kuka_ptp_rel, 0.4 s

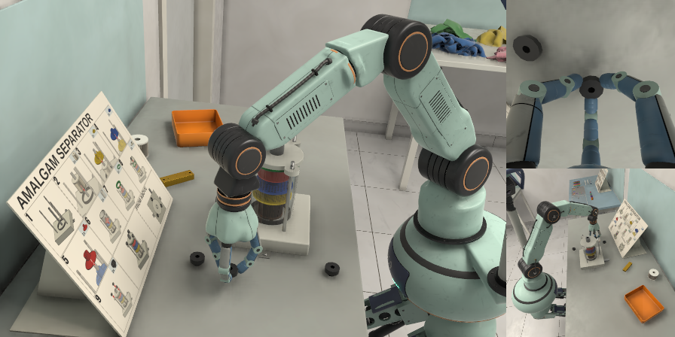R joints -28 25 86 -6 60 -106, 465 250 43, 0 0 -100, -72 69 0, 24, tips 0 -20 146, 18 11 146, -17 10 146. Torso joints 155. Base. Camera 494 969 685, -7 -86 -51, -100 4 7

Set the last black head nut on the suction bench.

PTP_REL {A1 0.14, A2 1.84, A3 0.79, A4 -0.12, A5 -2.45, A6 1.19}
GRIP(9.3)
SET_thumb({thumb_x 0.0, thumb_y -2.4, thumb_z 0.9})
SET_index({index_x 2.7, index_y 1.6, index_z 0.8})
SET_middle({middle_x -2.7, middle_y 1.1, middle_z 1.2})
